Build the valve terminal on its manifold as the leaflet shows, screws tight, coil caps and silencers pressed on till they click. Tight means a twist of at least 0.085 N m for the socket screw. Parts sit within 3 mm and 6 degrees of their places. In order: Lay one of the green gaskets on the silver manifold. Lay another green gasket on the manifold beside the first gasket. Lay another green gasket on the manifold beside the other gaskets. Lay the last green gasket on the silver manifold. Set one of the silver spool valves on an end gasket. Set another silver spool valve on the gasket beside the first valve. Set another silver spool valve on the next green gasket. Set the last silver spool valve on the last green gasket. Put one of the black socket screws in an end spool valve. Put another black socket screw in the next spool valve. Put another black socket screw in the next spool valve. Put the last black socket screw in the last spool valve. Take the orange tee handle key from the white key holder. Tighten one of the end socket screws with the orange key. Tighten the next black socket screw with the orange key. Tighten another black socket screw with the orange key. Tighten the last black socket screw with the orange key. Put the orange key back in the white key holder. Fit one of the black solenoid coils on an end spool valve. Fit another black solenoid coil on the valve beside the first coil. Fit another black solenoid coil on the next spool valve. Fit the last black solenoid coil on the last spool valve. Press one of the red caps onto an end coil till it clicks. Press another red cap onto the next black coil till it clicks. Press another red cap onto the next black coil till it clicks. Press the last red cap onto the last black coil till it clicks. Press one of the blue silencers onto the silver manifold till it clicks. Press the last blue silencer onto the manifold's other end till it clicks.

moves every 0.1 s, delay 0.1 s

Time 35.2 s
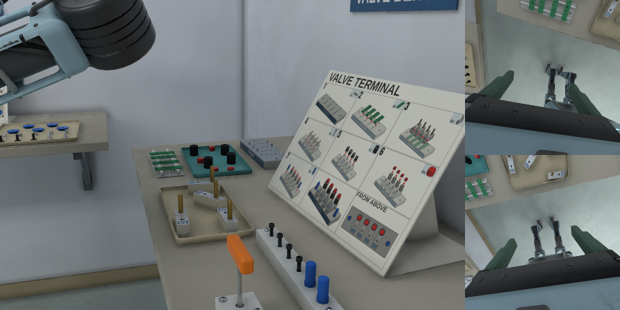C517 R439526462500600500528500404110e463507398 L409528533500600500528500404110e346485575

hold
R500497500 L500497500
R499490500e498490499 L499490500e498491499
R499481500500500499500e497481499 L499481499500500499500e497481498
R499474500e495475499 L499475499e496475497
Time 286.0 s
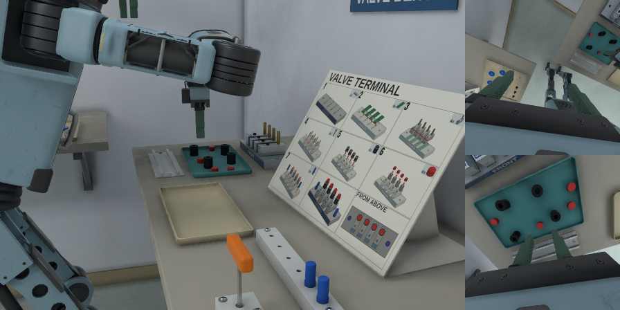C517 R479582555500600499512499401037e501531481 L424507621500600500544500410110e352459648

R489515536501492500500
R493515521501493500500
R497510509
hold
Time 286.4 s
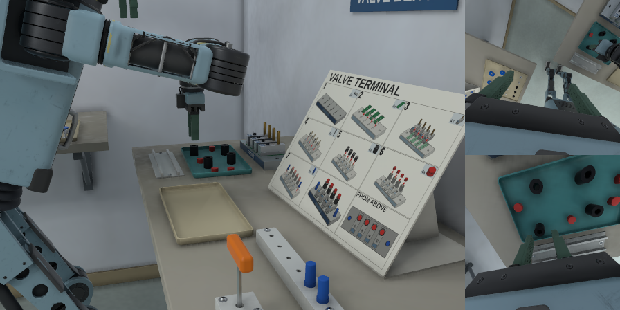C517 R474589571500600500525500403037e496533498 L424507621500600500544500410110e352459648

hold
hold
hold
R501507501
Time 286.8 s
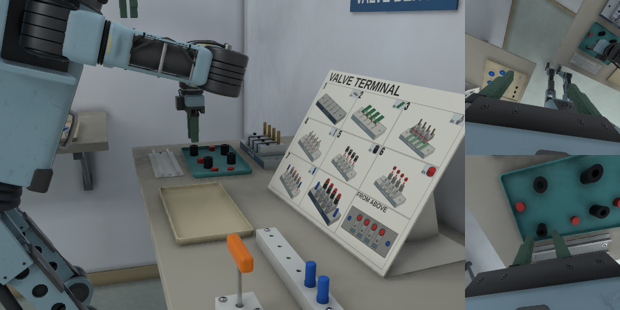C517 R474590572500600500526500403037e496534498 L424507621500600500544500410110e352459648

R502515501
R501518501
R501515500
R500510500
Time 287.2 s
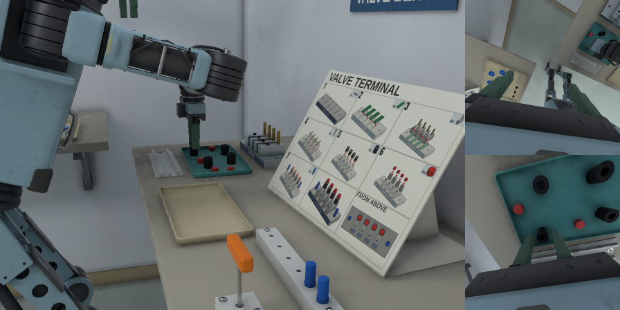C517 R474595572500600500526500403037e495536498 L424507621500600500544500410110e352460648

R500505500
hold
hold
R499500500500500500477
hold
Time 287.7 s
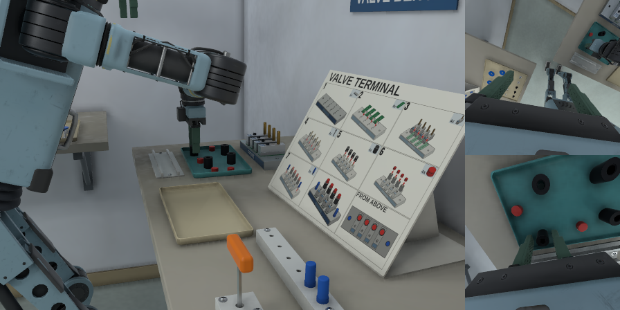C517 R475597572500600500525500403037e495538498 L424507621500600500544500410110e352460648

R500500500
hold
hold
hold
R500485500
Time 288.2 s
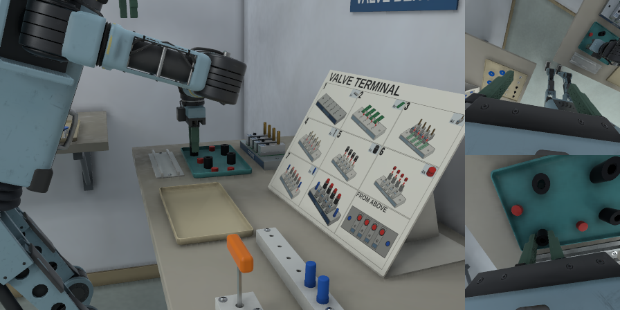C517 R474597572500600500526500403023e495538498 L424507621500600500544500410110e352460648

R501468501
R506453502
R513449503
R527455508
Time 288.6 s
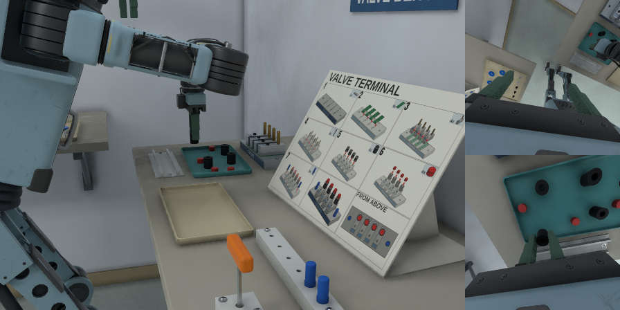C517 R475586573500600501526501403023e497532498 L424507621500600500544500410110e352460648

R541469512
R552483514
R557493515
R558497515
